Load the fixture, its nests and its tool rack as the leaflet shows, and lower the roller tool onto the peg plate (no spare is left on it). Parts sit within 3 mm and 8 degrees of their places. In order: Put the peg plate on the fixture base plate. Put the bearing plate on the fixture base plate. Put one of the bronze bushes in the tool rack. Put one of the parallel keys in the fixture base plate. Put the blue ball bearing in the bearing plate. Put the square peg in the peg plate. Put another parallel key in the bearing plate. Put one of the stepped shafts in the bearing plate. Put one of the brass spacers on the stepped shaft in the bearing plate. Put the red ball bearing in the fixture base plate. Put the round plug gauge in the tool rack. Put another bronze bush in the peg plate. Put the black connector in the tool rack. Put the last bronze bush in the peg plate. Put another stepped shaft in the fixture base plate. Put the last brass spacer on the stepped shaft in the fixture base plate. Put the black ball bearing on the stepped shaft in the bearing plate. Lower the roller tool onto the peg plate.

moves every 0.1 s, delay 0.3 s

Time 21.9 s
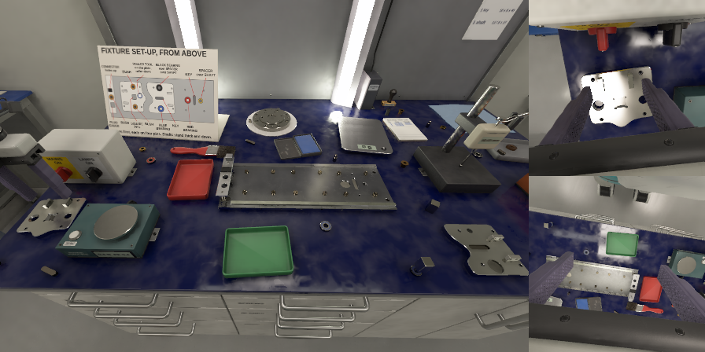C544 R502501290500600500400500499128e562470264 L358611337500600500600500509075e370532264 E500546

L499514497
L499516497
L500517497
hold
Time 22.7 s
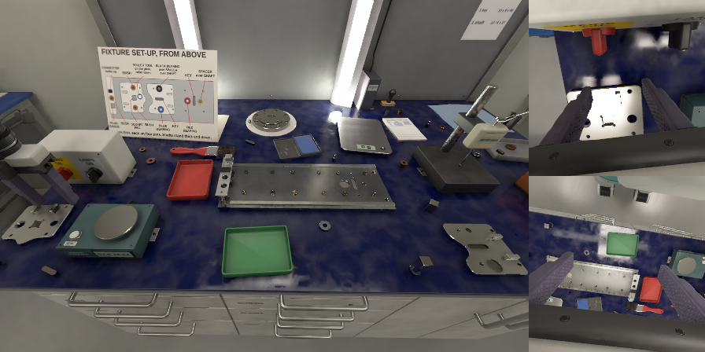C544 R502501290500600500400500499128e562470265 L357616338497600501600503509075e370535265 E500546

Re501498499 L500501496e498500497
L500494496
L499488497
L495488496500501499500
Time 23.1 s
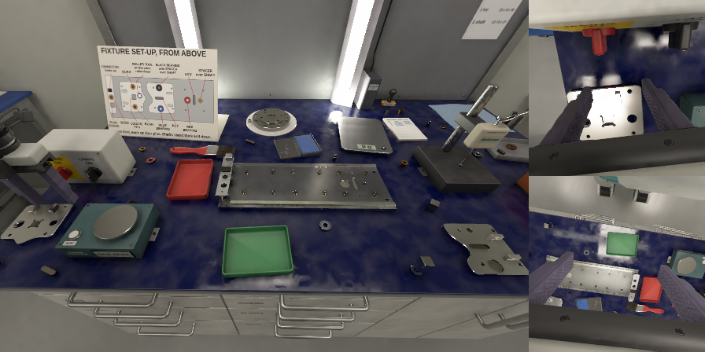C544 R502500290500600500400500499128e562470264 L358615338497600501600502509075e370532265 E500546

L490493493
L489497492500502499500
L491499493
L494500495500501500500
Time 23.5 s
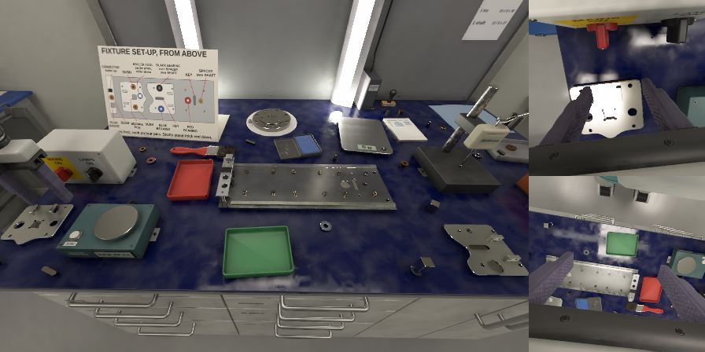C544 R502501289500600500400500499128e562470264 L357613336500600500600500508075e369533263 E500546

L496500497
hold
hold
hold
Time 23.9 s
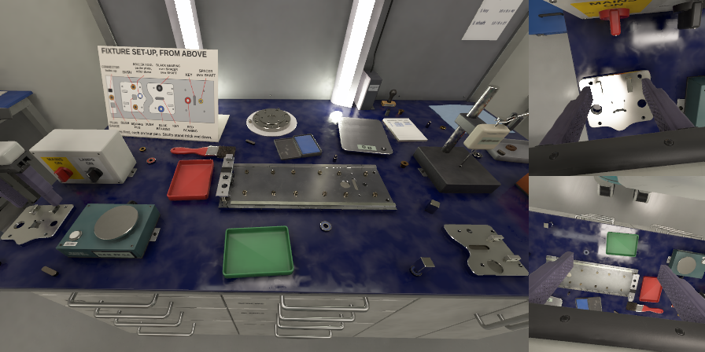C544 R502501290500600500400500499128e563470264 L353612333501600500600499506075e368533260 E500546

L500502500
L500504500
L500506500
L500507500
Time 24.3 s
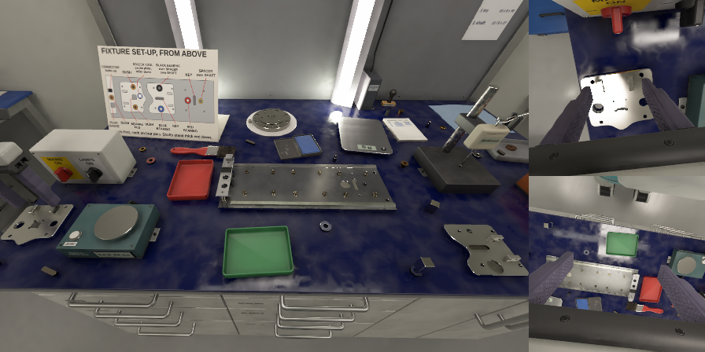C544 R502501290500600500400500499128e563470264 L353612333500600500600500506075e368533260 E500546

L499508500
L499509499500501500500
L500509499
L500507499
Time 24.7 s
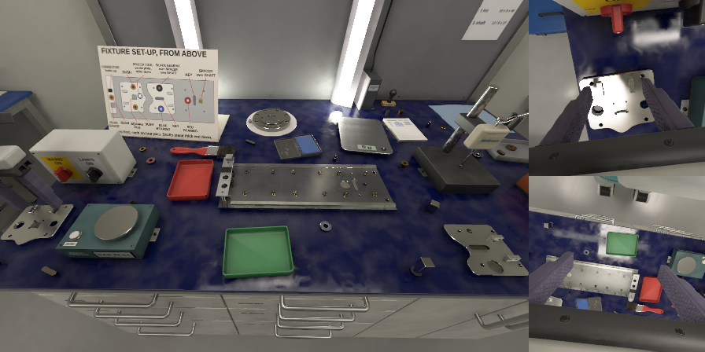C544 R502501290500600500400500499128e563470264 L353615333500600500600500506075e368534260 E500546

L499506499
L499504500
hold
L500501501
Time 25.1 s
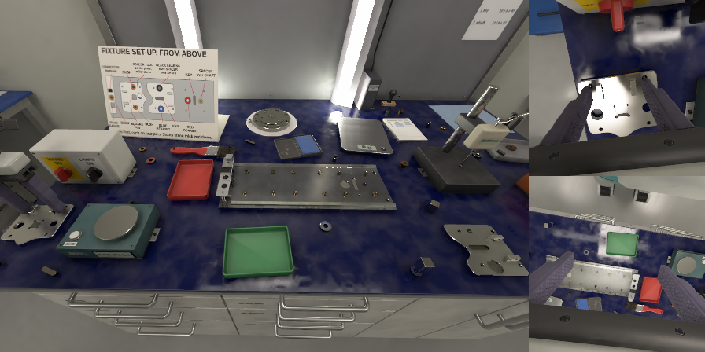C544 R502501290500600500400500499128e563470264 L352618332500600500600500505075e368535260 E500546

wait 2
L500500500500500500460
L500500500500500500460
L500500500500500500460
hold
L500501500500500500460
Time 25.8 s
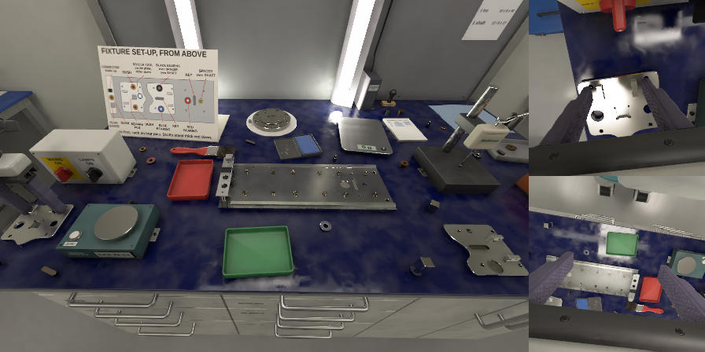C544 R502501290500600500400500499128e563470264 L352619332500600500600500505075e368535261 E500546

L500501500500500500490
L500501500500500500490
L500501500500500500490
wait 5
R502505504
R504511509
R507517514
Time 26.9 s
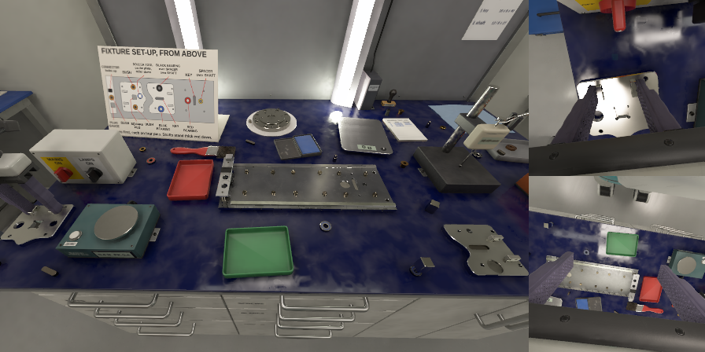C544 R502501290500600500400500499128e563470264 L352619332500600500600500505058e368535261 E500546

R509522518
R513528523500499500500
R515533527e518512513
R515535529500499500500e517513513
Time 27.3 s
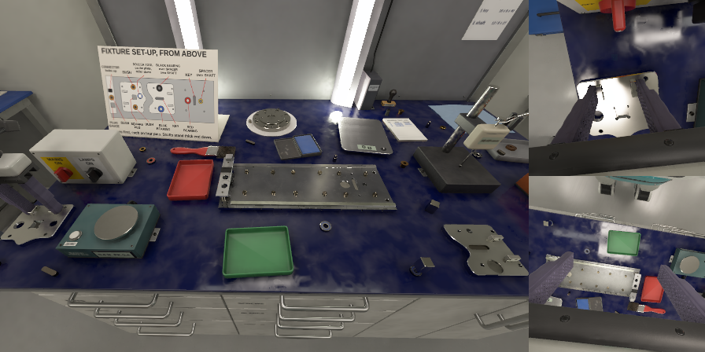C544 R503506293500600500400500499128e565471266 L352619332500600500600500505058e368535261 E500546

R514535530e515515514
R514535529e513515514
R513534528500499500500
R514532528
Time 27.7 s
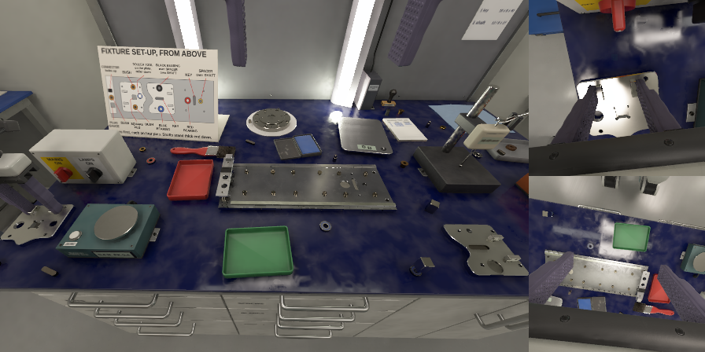C544 R509520304500600500400500498128e573477272 L352619332500600500600500505058e368535261 E500546

R515532529
R514533530501499500500
R512534531e504515512
R513535531
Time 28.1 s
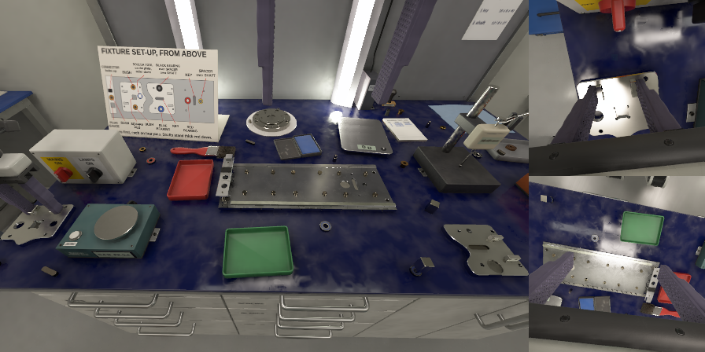C544 R515535317500600499400500497128e578484279 L352619332500600500600500505058e368535261 E500546

R513535531
R514534531
R514533530501499500500
R515533531
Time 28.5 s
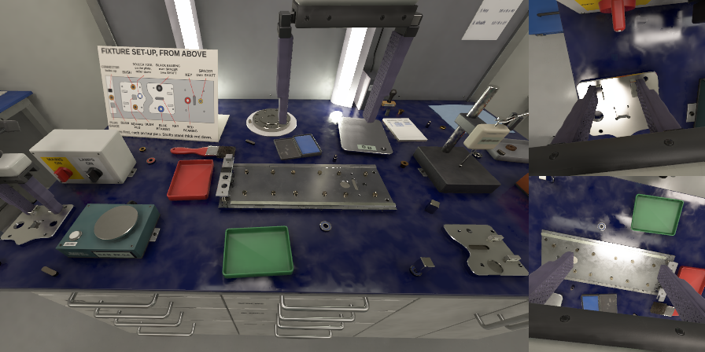C544 R521550331500600500400500496128e580492285 L352619332500600500600500505058e368535261 E500546

R515534532500499500500e495518512
R515533530
R515532527501499499500
R512529524
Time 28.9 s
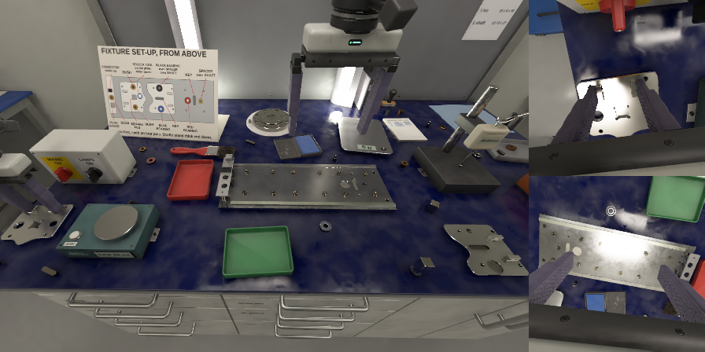C544 R528565344500600500400500495128e581501291 L352619332500600500600500505058e368535261 E500546

R509525521
R506519517
R504513512
R502506507
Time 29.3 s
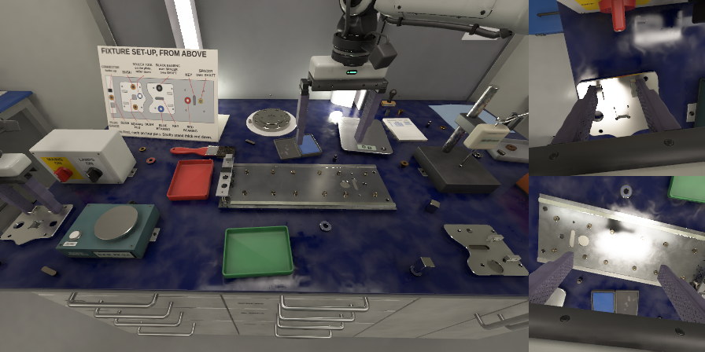C544 R534579356501600499400501493128e578509296 L352619332500600500600500505058e368535260 E500546

hold
hold
R500500500
R501500500500500500462
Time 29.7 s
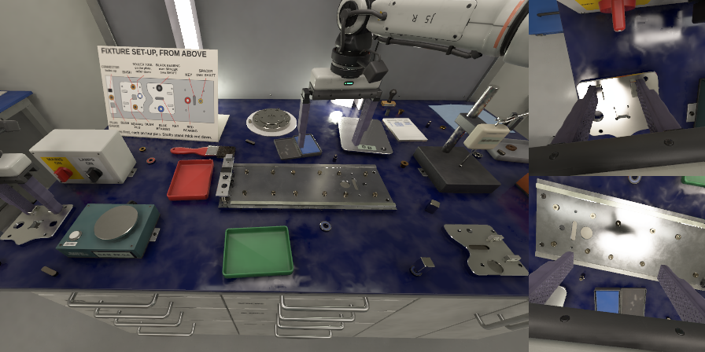C544 R536585362501600500400501493128e575514298 L352619332500600500600500505058e368535260 E500546

R505501497500503500500
R509502493500506500500
R514503489500510500500
R518503486500513501500
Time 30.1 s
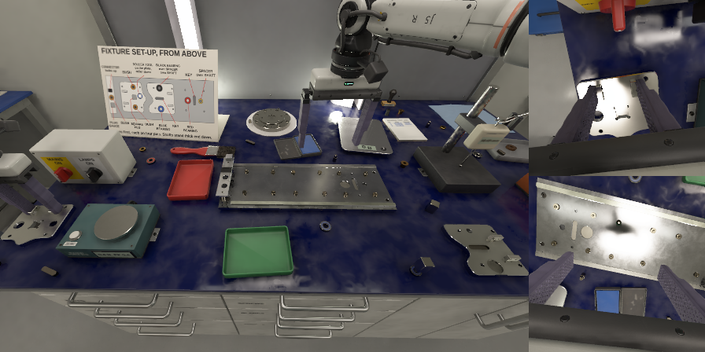C544 R536585362501600500400501493128e576514298 L352619332500600500600500505058e368535261 E500546

R520503485500514501500
R520503484499515500500
R520503484499515500500
R519505485500514500500e520494487
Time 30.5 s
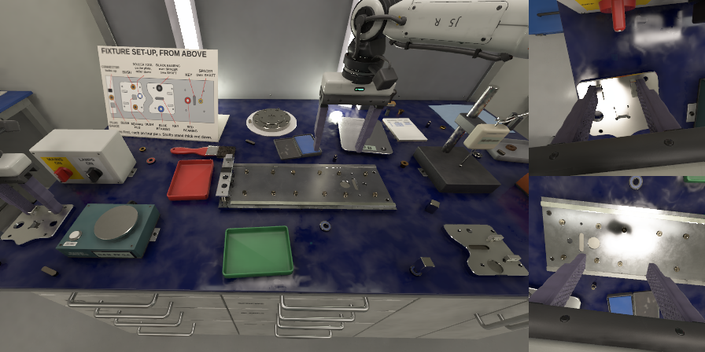C544 R541586358501600500400501505092e584512295 L352619332500600500600500505058e368535261 E500546

R520506485500514500500
R520505486499514500500
R516504489499511500500
R510503492500508500500
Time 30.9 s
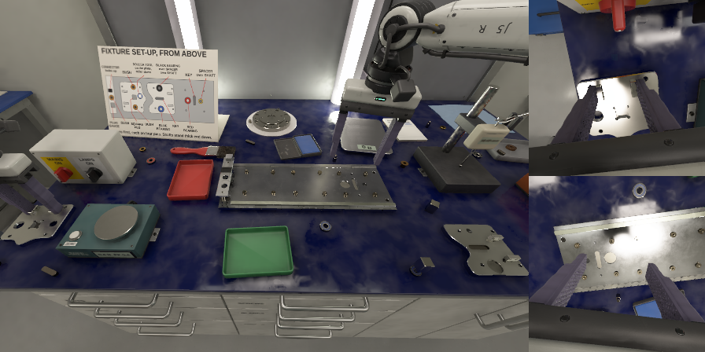C544 R551588351500600501405500530090e594510289 L352619332500600500600500505058e368535261 E500546

R504502496
R501501499
R500500500499500500500
R500500500
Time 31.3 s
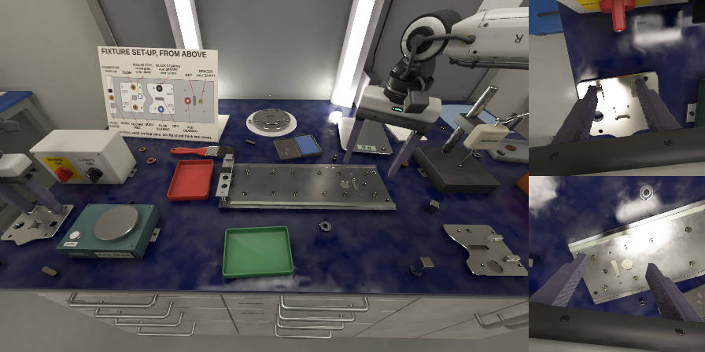C544 R558590346500600501411500546090e601510285 L352619332500600500600500505058e368535261 E500546

hold
R501500500
R507501497500503500500
R516502493500507500500
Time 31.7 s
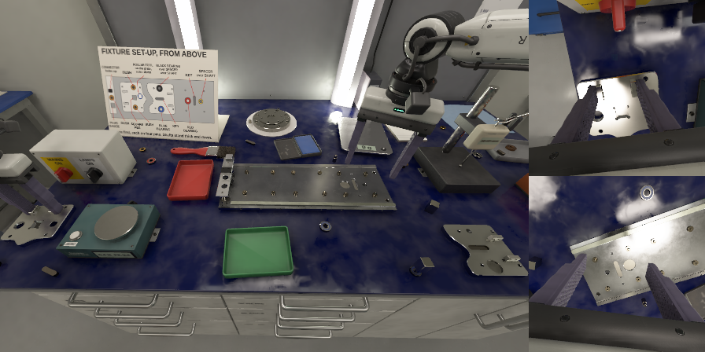C544 R558590346500600500412500547090e601510285 L352619332500600500600500505058e368535261 E500546

R525504487500511500500
R532505484500514500500
R534505483500515500500e526511477
R533505483500515500500
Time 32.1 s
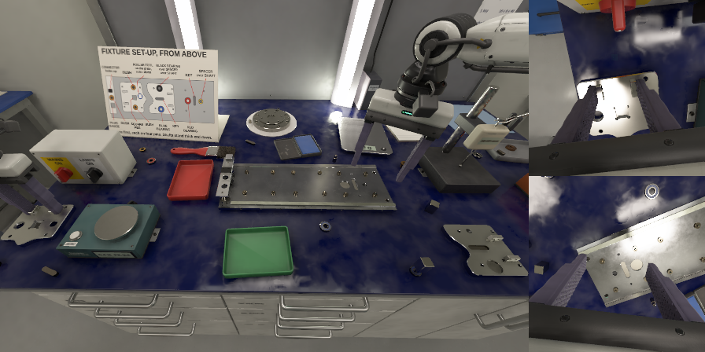C544 R563591343500600500415500553090e604511283 L352619332500600500600500505058e368535261 E500546

R532505482499515500500
R531505482499515500500e522515477
R532505482499515499500
R533505481499515499500
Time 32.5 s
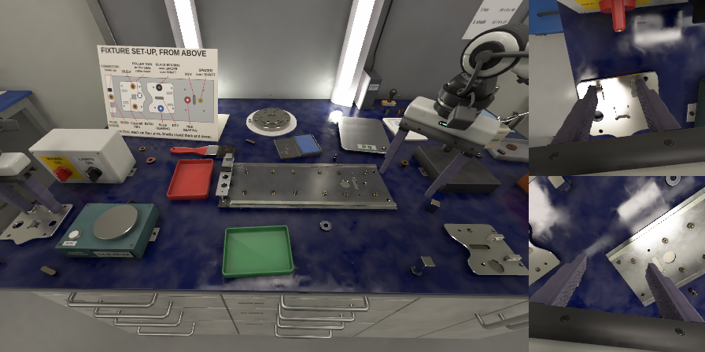C544 R578593336499600501430499571090e615514272 L352618332500600500600500505058e368535261 E500546

R533505481500515500500
R534507480500514500500
R535506481500514500500e514519473
R534505482499515500500
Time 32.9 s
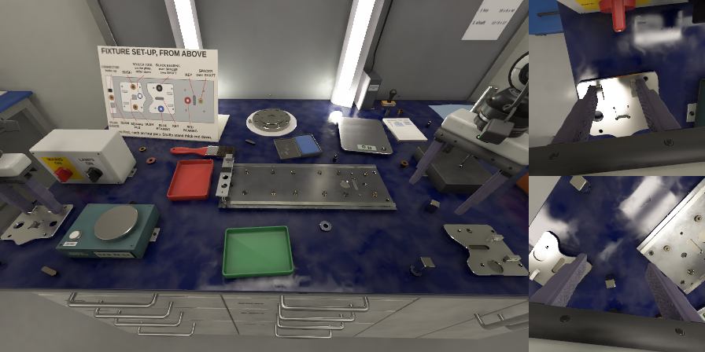C544 R593595328500600500448500585090e625520262 L352619332500600500600500505058e368535261 E500546

R533504482499515499500
R532503483500515499500
R531504483500515500500
R531504484499515500500
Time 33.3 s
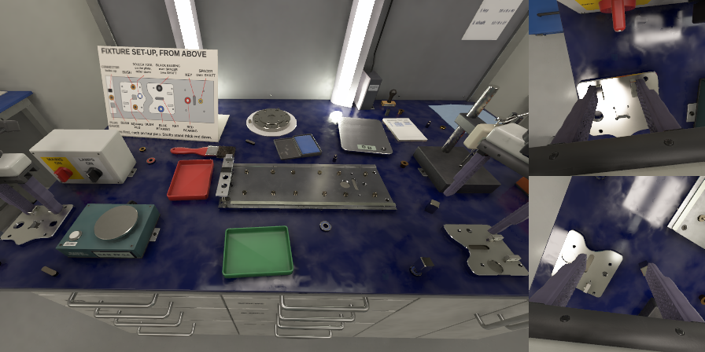C544 R608598319499600500469500595090e631528249 L352619332500600500600500505058e368535261 E500546

R526503487499512499500
R518502491500508499500
R509501495500504500500
hold
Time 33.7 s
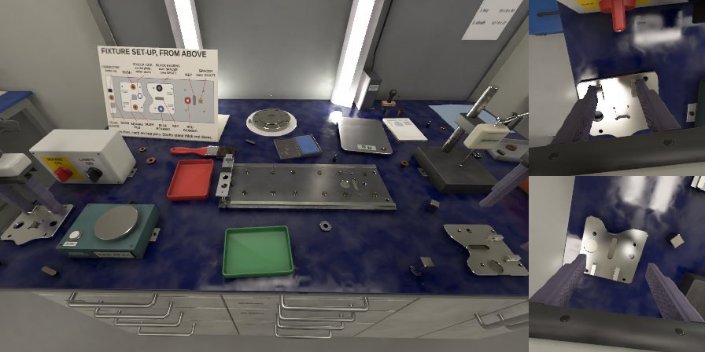C544 R622599312499600500491500600090e634534239 L352619332500600500600500505058e368535261 E500546

hold
hold
hold
hold
R499501501
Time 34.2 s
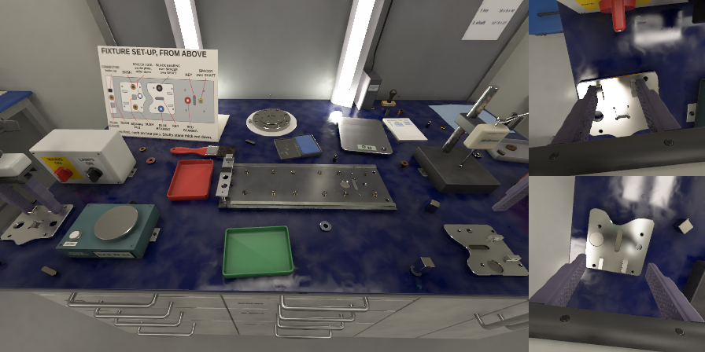C544 R626600310499600500496500600090e635535235 L352619332500600500600500505058e368535261 E500546

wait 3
R501502500500500499488
R503505500500501499500
R504508499
R506510499500501500500
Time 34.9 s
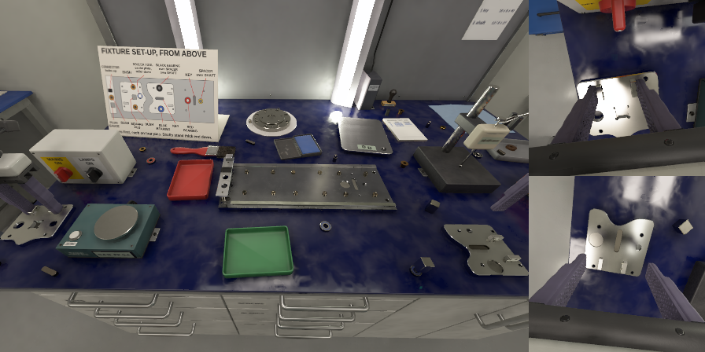C544 R625600311499600500496500600090e635535236 L352619332500600500600500505058e368535261 E500546

R508513500500502500500
R509516500
R508515499500501500500
R507513498500501499500
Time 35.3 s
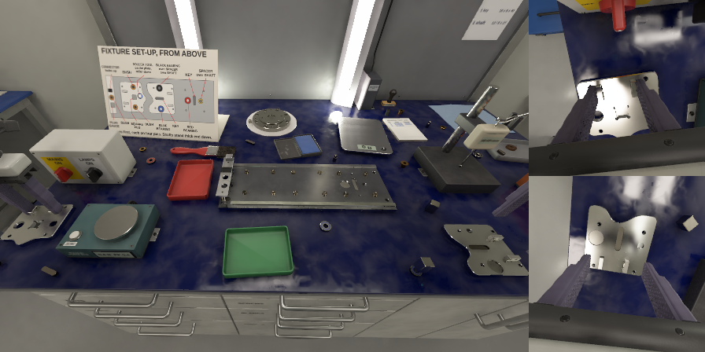C544 R627603310500600500497500600078e635536235 L352619332500600500600500505058e368535261 E500546

R505509499500502499500
R503506499
R501503500
hold
